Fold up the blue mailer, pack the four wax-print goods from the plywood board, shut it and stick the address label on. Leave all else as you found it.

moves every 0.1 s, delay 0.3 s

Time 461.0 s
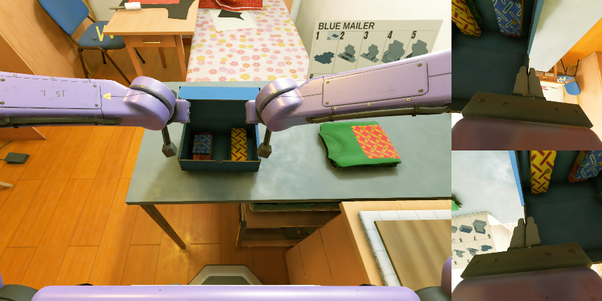C554 R519605358500575567400500499006e586525289 L465605358499575566400499500006e393535288 E500555

R501512492517496498500 L499513491517504502500
R502511493514494497500 L498511492514506503500
R501507496510495498500 L499508495509504502500
hold
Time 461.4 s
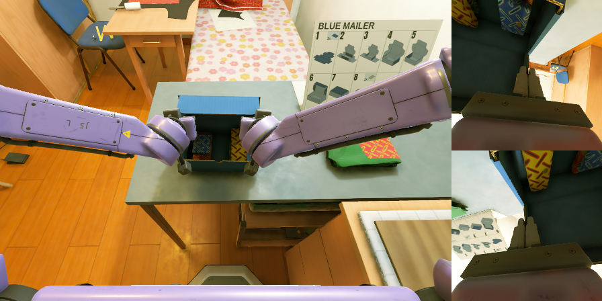C554 R519609354505560580400497509006e577522290 L466609355495560580400503492006e398534291 E500555

hold
hold
hold
hold
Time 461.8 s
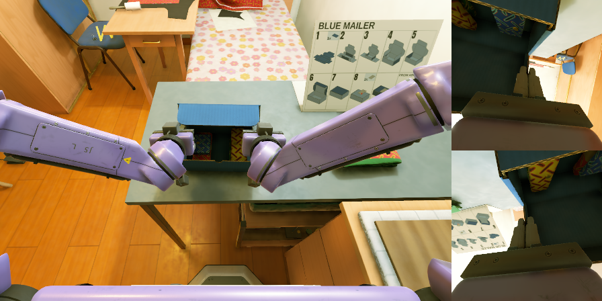C554 R519611352502549587400498503006e574523292 L465611352498549587400502496006e398537293 E500555

R500500501500500499518
R501500500500499498500
R501501499500497496500
hold
R501501498498498498500
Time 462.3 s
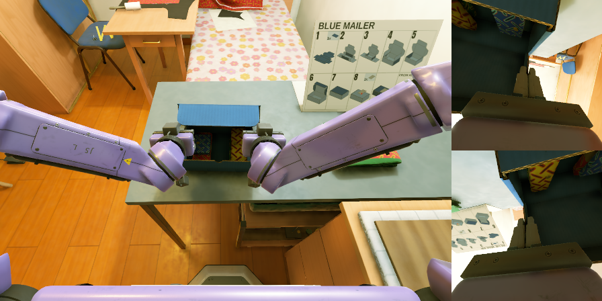C554 R519611352502548588400499503024e574523292 L465611352498549587400502497006e398537293 E500555

R502501491489499499500
R502502482479500499500
R501503473472500500500
R500504470471500500500e519492482
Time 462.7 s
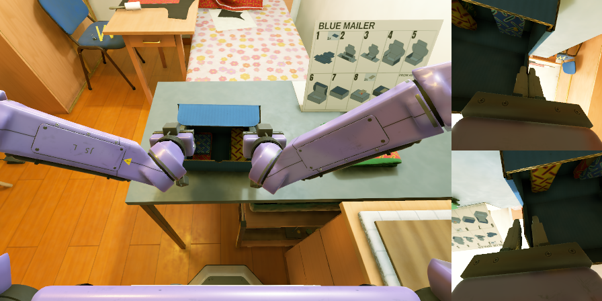C554 R519612351501549587400502500024e575523291 L465612352498549587400502497006e398537293 E500555

R500503475478500501500
R504502484
R516499492
R529494498498499499500
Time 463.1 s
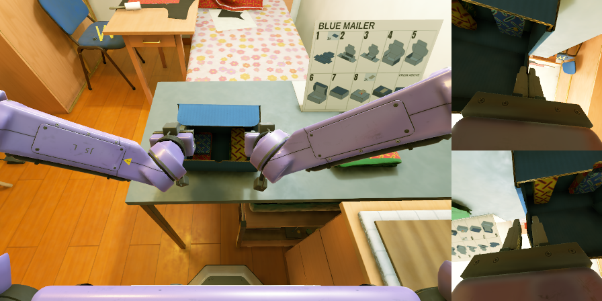C554 R520612345502569573400503500024e580520286 L465612353498549587400502497006e398537293 E500555

R539480506498493494500
R542466513496486489500e552510466
R533460515489476484500e554522474
R521460514482468482504e541525486
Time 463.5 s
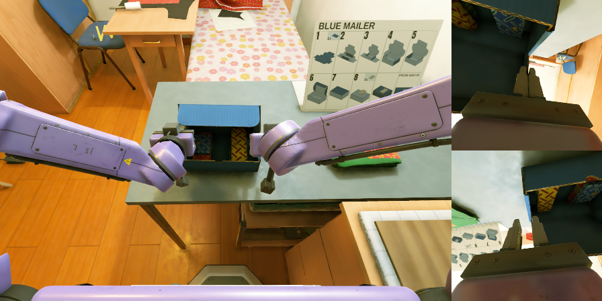C554 R526612341501576565400503499024e590520280 L466612352498549587400502497006e398537293 E500555

R509461512475461481500e520519501
R500460511471458481511e498509515
R489460510469455482500
R478461510468454484518
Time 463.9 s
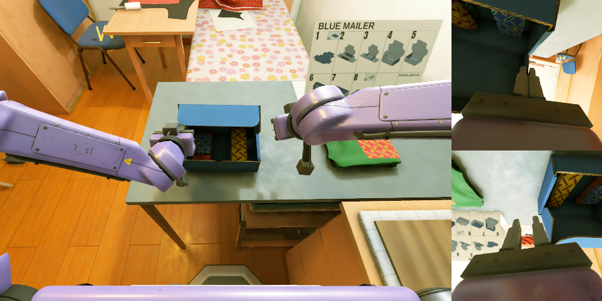C554 R535600345499584555406517472028e604526274 L465611352498549587400502497006e398537293 E500555

R459470510469454490500
R442480510469454496508e434507554
R429492510470455500500e423519558
R424501509470456503500e413529556
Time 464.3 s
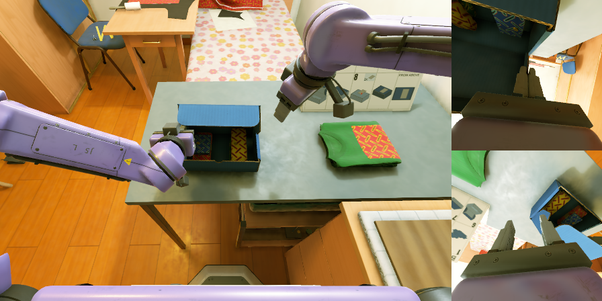C554 R534589348499596527430518431057e598526280 L465612352498549587400501497006e398537293 E500555

R429514506475463503500e417534545
R438527502482473503500e429535533
R454535498490484502500e453530521
R470538496
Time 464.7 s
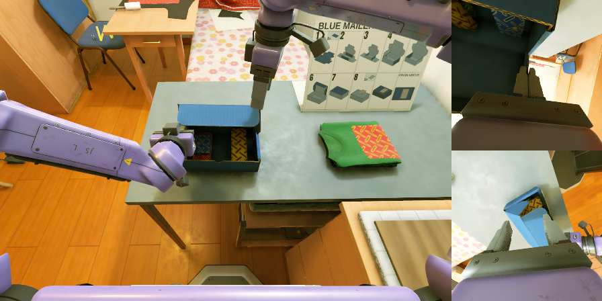C554 R511584352498599487479487403065e568533301 L465612352498549587400501497006e398537293 E500555

R484529497
hold
R498507499500500500500
R499503500
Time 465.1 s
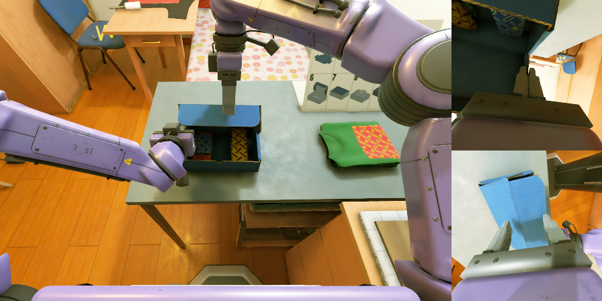C554 R497594352500597474498474403065e557541307 L466611352498549587400502497006e399537293 E500555

hold
hold
R500501500499500500500 L499500503500505502518
R501501500498500500500 L497499504499509504500
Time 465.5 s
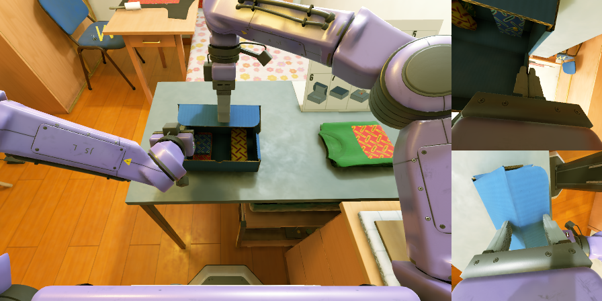C554 R496597352499597474498474403066e556542307 L465612352498549587400502497006e398537293 E500555

L497499504499509504500
L497499501498506502500
L498501491489502501500
L499502481479500502500
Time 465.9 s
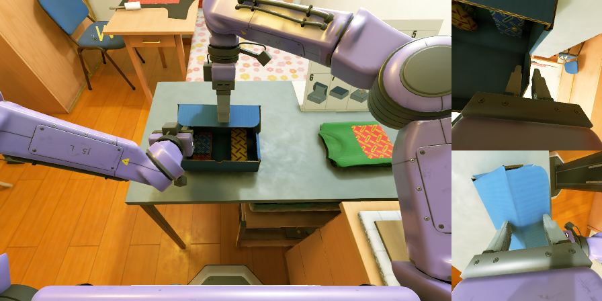C554 R496597351499596473498473404066e556542307 L465612353501549587400499502024e395537291 E500555

L499503473472499502500
L499504470471499501500
L498503475478500500500
R500502499502500500495 L495501484487500500500
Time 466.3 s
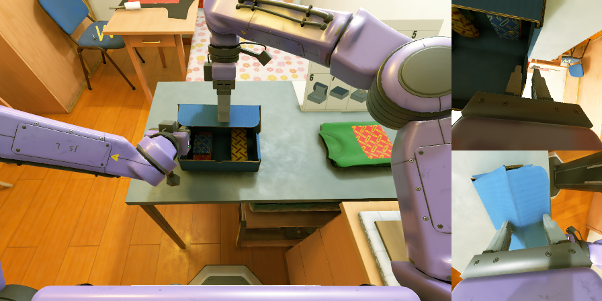C554 R496597352499596473498473404066e556542307 L464612350503560580400497505024e394533287 E500555

R500508494511500499500 L484499492e481506486
R500514488523500499500 L471496499496499500500e471513479
R500520484532500499500 L463491504485498500500e471511475
R500522484537499499493e535473481 L461486504472496500508e481506480
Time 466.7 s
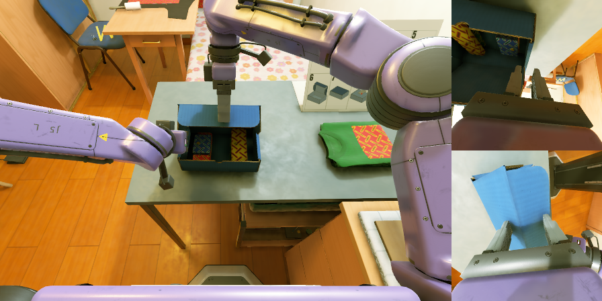C554 R496597351499597474498474404061e557541307 L463613343502577564400498506024e391531282 E500555

R500524486539499499500e524474480 L467484491464496500500e490500485
R500525489540499500496e511473479 L474485472460497499504e494498488
R500525491539499500500e497473479 L481487455460498499500e497496490
R499524491537499500500e484474481 L485490448462499499500e499495493
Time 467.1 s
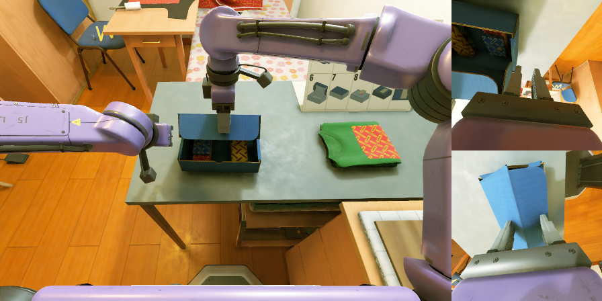C554 R496604348502600508497508400054e568533302 L451610344500587549400498503032e383534275 E500555

R499522492532499500500e475479485 L490493459472499500500e502496496
R500521492526499500500
R500521493520499500497 L498499491
R500520493511499500509
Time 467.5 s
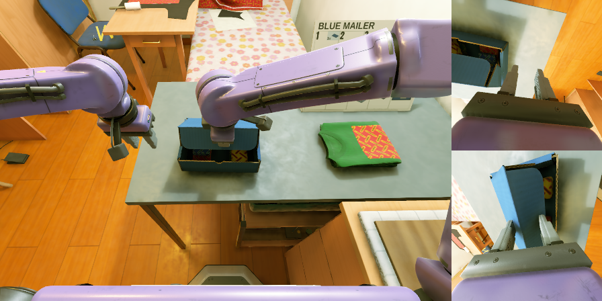C554 R496612345502587550498550413051e565524295 L444606331500600510400500501036e382533272 E500555

R500516492487500500500e506509509
R501510490462500500500e530525520
R500506491446500501500e538539529
R500506492443500502500e527547532
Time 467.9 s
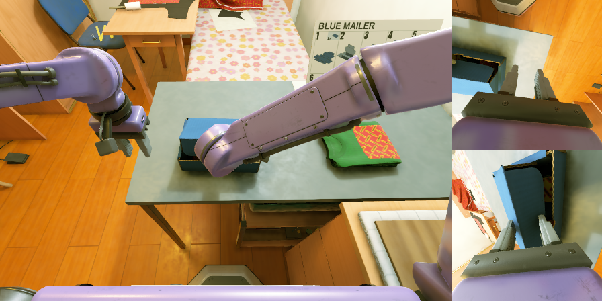C554 R496617342501575566498566425050e558522293 L444606327500600501400500501036e382533272 E500555

R499507494449499503500
R498508495457499503500
R498510497469499503500
R498512498479499502500
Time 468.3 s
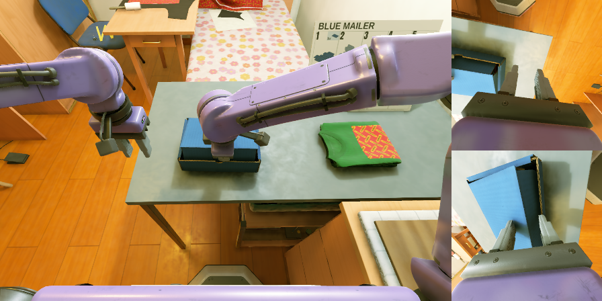C554 R496620340503596527497527404050e567531301 L444606327499600500400499501036e382533272 E500555

R499510499488500501500
R500505499
R500495499
R501484499499502500500
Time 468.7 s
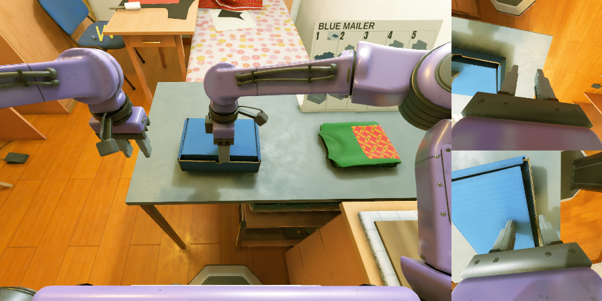C554 R496623338500599488498488401050e566543307 L444606326499600500400499501036e382533272 E500555

R515471498501515499500e516480488
R532462495503532497495e531468477
R551465490504545496500
R563473486504552495500
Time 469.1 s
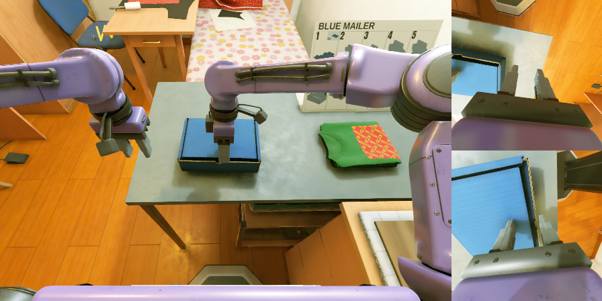C554 R496622338499599483496483402050e567542307 L444606326499600500400499501036e382533272 E500555

R570482483504555495500
R573487483504556495491e551472449
R573490482504556495500e548477446
R574491482504555495500e544482444
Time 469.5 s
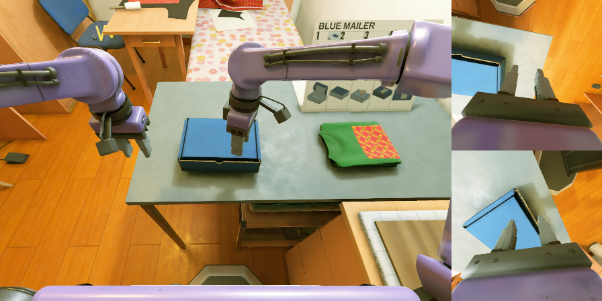C554 R509612336497599488458488410045e578532299 L444606326500600500400500501036e382533272 E500555

R574491482504555495500e538484442
R572491483504553495500e531487442
R553493487503540496500e520491457
R530496492
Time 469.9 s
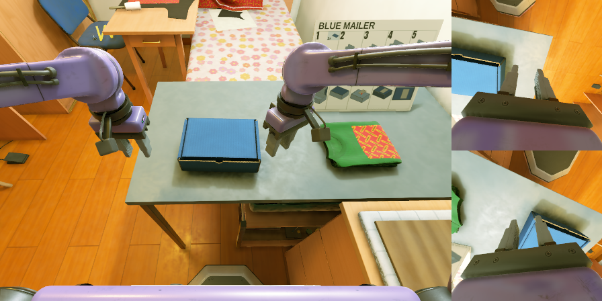C554 R535608330497600496409496458036e597523277 L444606326500600500400500501036e382533272 E500555

R512499496500510498500
hold
R501500500
hold
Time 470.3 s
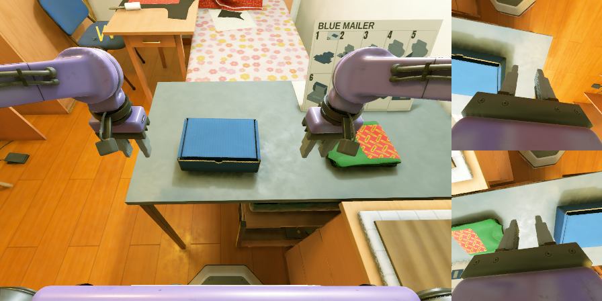C554 R551606326499600501400499498036e602521266 L443606327499600500400499501036e382533272 E500555

B500500499
B500500494
B500500486
B500500478
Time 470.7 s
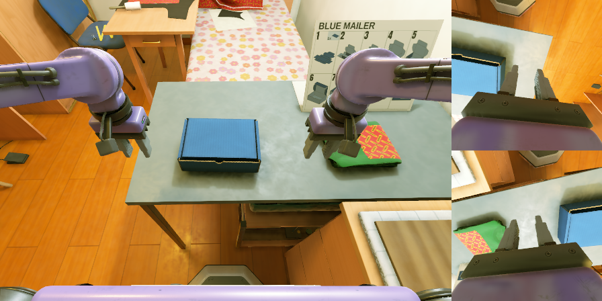C554 R552606326500600500400500500036e602520266 L444606326499600500400499501036e382533272 E500555

R501500500 B500500471
R502500500 L502500500500501500500 B500500464
B500500457
B500500450
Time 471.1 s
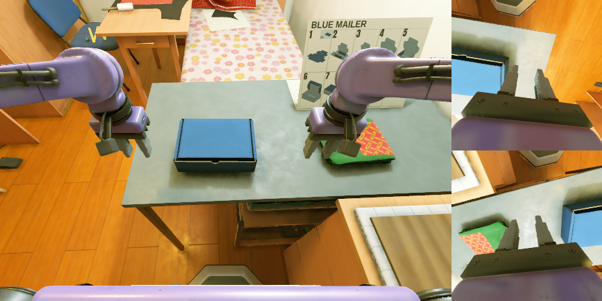C554 R552606326501600500400501500036e602520266 L444606326500600500400500501036e383533272 E500555

B500500444
B500500438
R501500499 B500500434
L501499500 B500500429
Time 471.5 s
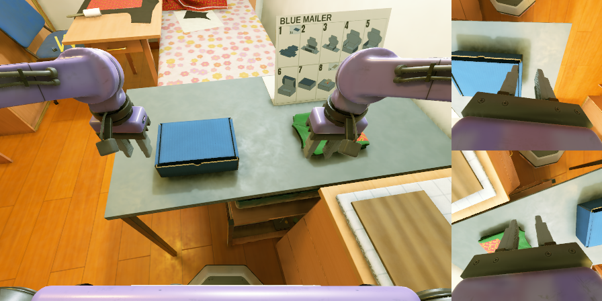C554 R552606326501600500400501500036e603520263 L444606327500600500400500501036e384533275 E500555

B500500425
B500500422
B500500420
R500500499500501500500 L500500500 B500500418
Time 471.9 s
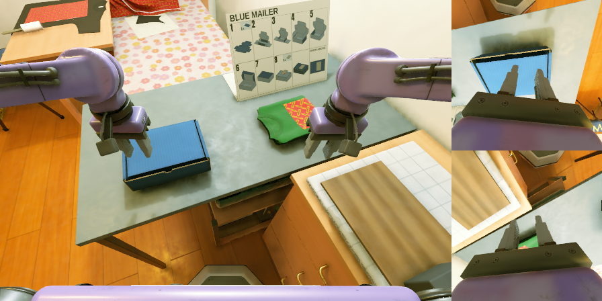C554 R552606326501600500400501500036e604520262 L444606327500600500400500501036e384533275 E500555

B500500416
B500500415
B500500415
B500500417
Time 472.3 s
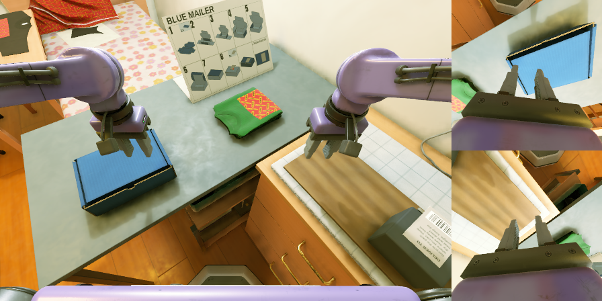C554 R552606326500600500400500500036e602520265 L444606327500600500400500501036e383533272 E500555

B500500419
B500500421
B500500423
B500500427
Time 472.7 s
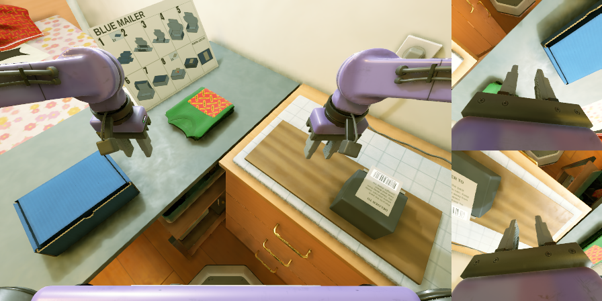C554 R552606325500600500400500501036e602520265 L444606327500600500400500501036e383533272 E500555

B500500432
B500500437
B500500442
B500500448
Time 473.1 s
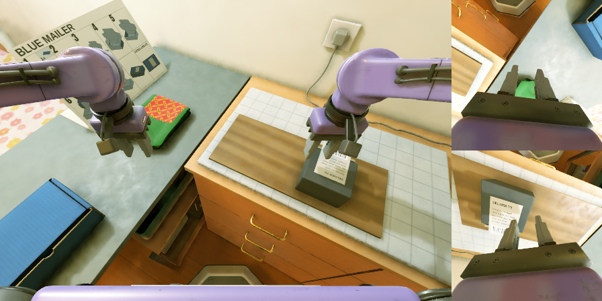C554 R552606325500600500400500501036e602520265 L444606327499600500400499501036e383533272 E500555

R499499501 B500500454
L499500499 B500500461
B500500468
R499500500500499500500 B500500475
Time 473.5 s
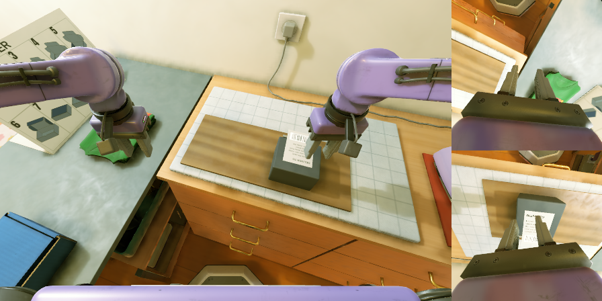C554 R552606326500600500400500501036e603520264 L444606327499600500400499501036e383533274 E500555

B500500483
R499500500 L499500500 B500500491
hold
hold
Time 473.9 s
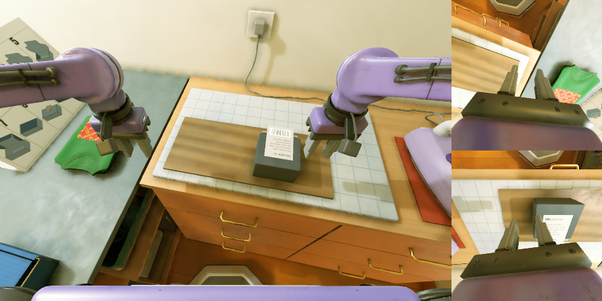C554 R552606326500600500400500501036e602520266 L444606327499600500400499501036e382533272 E500555

hold
hold
hold
R502496512502502518500
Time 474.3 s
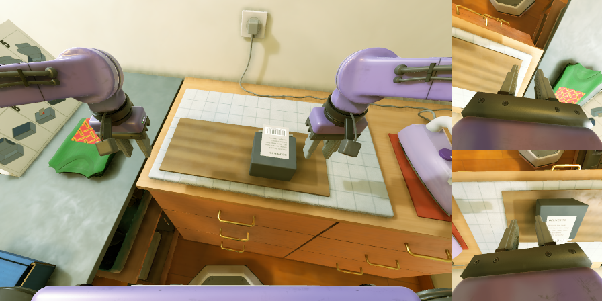C554 R552606326500600500400500500036e602520266 L444606327500600500400500501036e382533272 E500555

R503491525503503537500e557557486
R505488535504504552500e572588484
R509488539505505557500e562596485
R510487541505505559500
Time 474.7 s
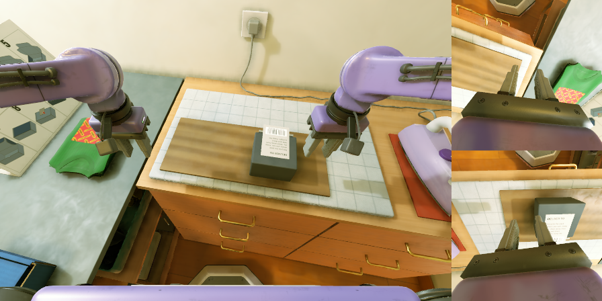C554 R552604329485599502401485501036e610526264 L444606327500600500400500501036e383533272 E500555

R508487541505506559500
R506489542506506559500
R506497542506507557500
R504518537505507549500
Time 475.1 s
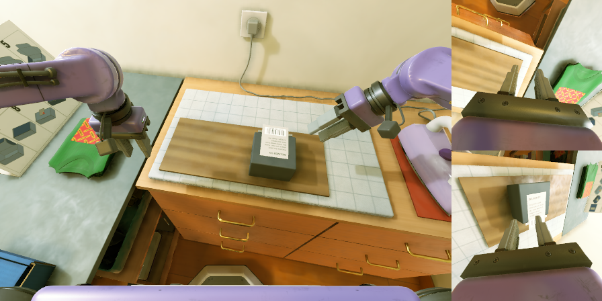C554 R553600341429570507430428503036e625554261 L443606327500600500400500501036e382533272 E500555

R501540529504506540500
R496551519504505530500
R493550510503504522500
R493535504502503514500
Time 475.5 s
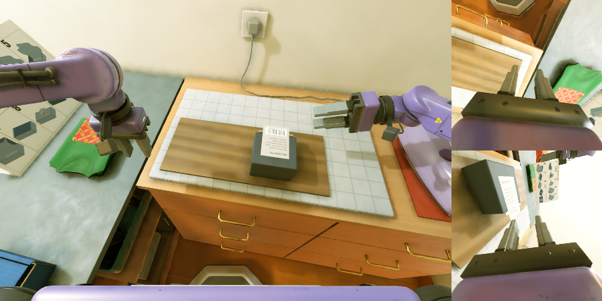C554 R555604353403520514480402502036e625564268 L444606327500600500400499501036e382533272 E500555

hold
R497507500
hold
hold
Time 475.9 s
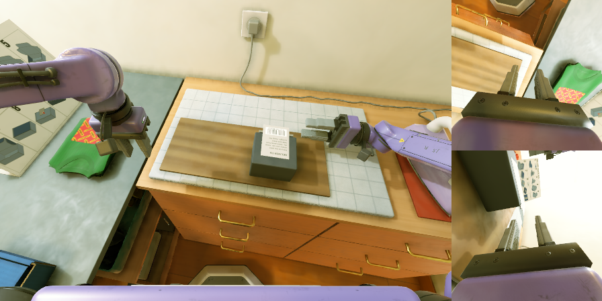C554 R554616355402501518499400500036e622570275 L444606326500600500400500501036e382533272 E500555

hold
R490500501
R481500503
R473500504
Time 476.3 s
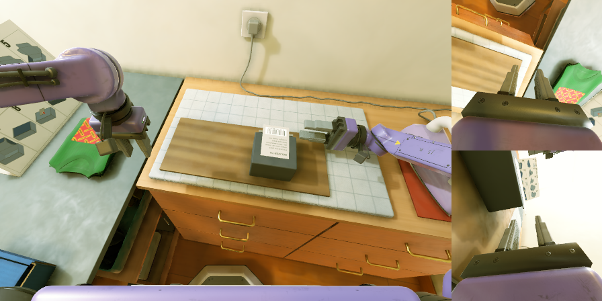C554 R553617355402500518500400500036e622571277 L444606327500600500400500501036e382533272 E500555

R471500504
R473500503
R477501502
R484501500
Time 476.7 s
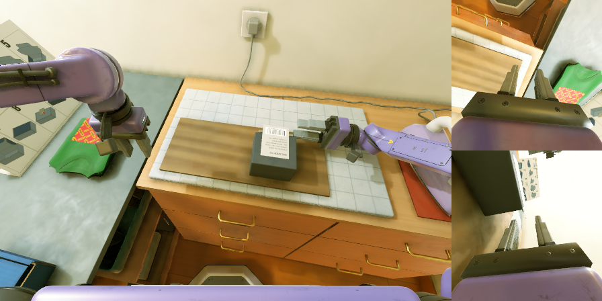C554 R547617356402500518500400500036e621571278 L444606327500600500400500501036e382533272 E500555

R492500500500500500464
hold
hold
R500500500
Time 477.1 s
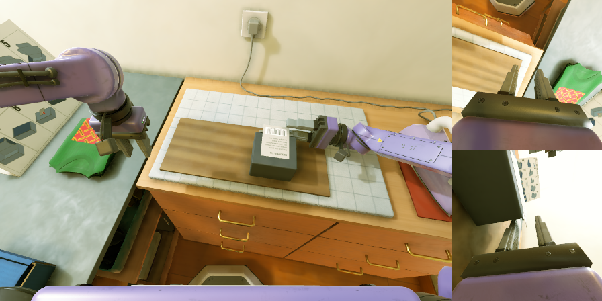C554 R540617357402500518500400500019e619571282 L444606327500600500400500501036e382533272 E500555

R500500500
R500498500
R500495500
R500491500
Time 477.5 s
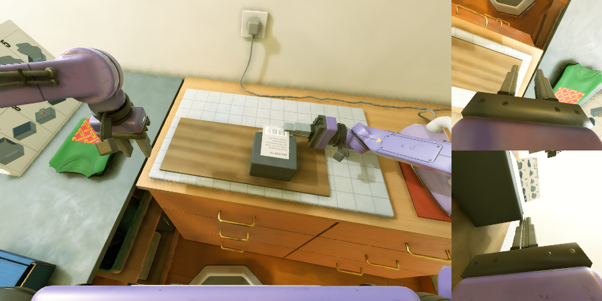C554 R540617357402500518500400500000e619571282 L444606327500600500400500501036e382533272 E500555

R500488500
R500484500
R500479501500500500500
R500472501
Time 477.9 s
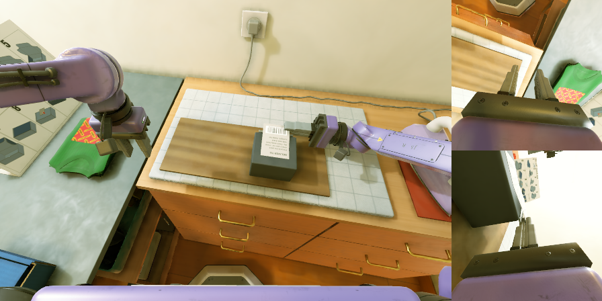C554 R540615357402500518500400500000e619570281 L444606327500600500400500501036e382533272 E500555

R499464501
R495457503501498500500
R490454507503495500500
R479463515505492500500
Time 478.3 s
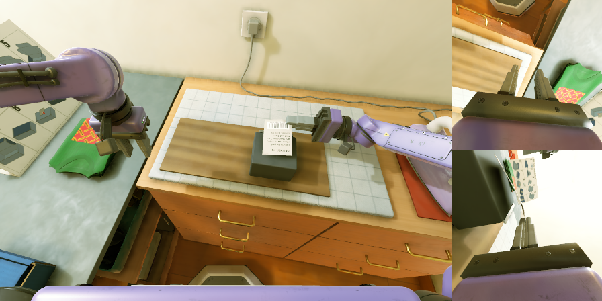C554 R540608357402500518500400500000e620568279 L444606327500600500400500501036e382533272 E500555

R467476523506490499500
R459489529507489499500
R457497530507489500500
R468501522505492500500
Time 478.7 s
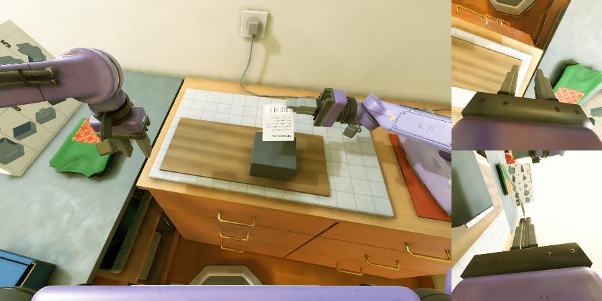C554 R534594361401500511500400495000e617563283 L444606327499600500400499501036e382533272 E500555

R481501512
R493500504
hold
hold
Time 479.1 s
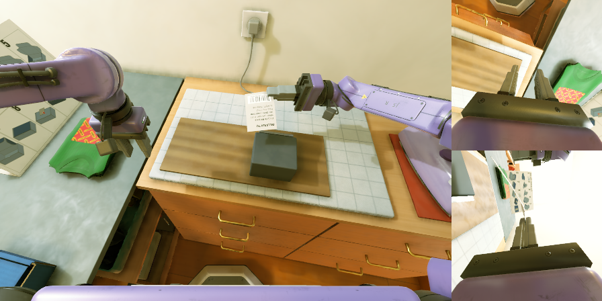C554 R524594368400500501500401490000e608563294 L444606326500600500400500501036e383533272 E500555

hold
hold
hold
B500500503
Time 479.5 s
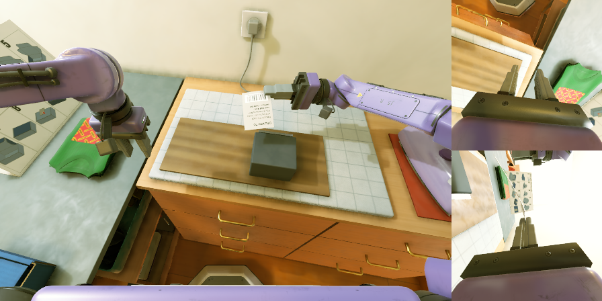C554 R523594369400500500500401489000e606564296 L444606327500600500400500501036e382533272 E500555

B500500510
B500500519
B500500528
R498500500 B500500535
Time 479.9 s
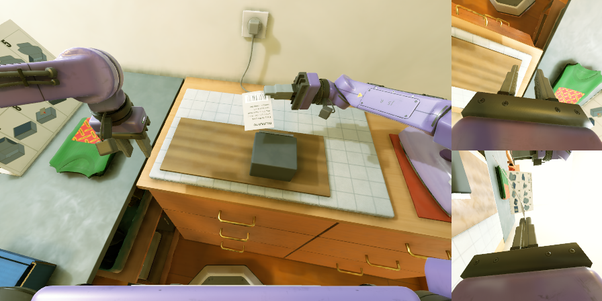C554 R523594369400500500500401489000e605564296 L444606327499600500400499501036e382533272 E500555

L499500499 B500500541
L499500499 B500500548
R499500500 B500500554
B500500560
